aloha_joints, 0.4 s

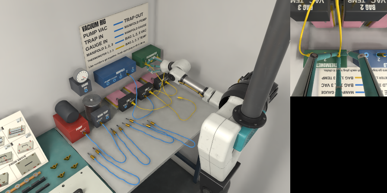R joints 17 33 -6 85 23 -32 -48, 773 -500 193, 92 -6 -38, 25 85 46, 7, tips 0 -9 199, 8 5 199, -10 6 199. Torso joints 533. Base. Camera -149 555 1101, 51 -57 -64, -74 -67 0
[0.303, 0.582, -0.112, 1.481, 0.402, -0.566, -0.843, 0.04, 0.000, -0.009, 0.199, 0.008, 0.005, 0.199, -0.010, 0.006, 0.199, 0.533, 0.000, 0.000, 0.000]

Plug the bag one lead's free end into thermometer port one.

[0.310, 0.582, -0.116, 1.475, 0.404, -0.566, -0.844, 0.14, 0.000, 0.013, 0.189, -0.020, -0.012, 0.184, 0.019, -0.010, 0.184, 0.533, 0.000, 0.000, 0.000]
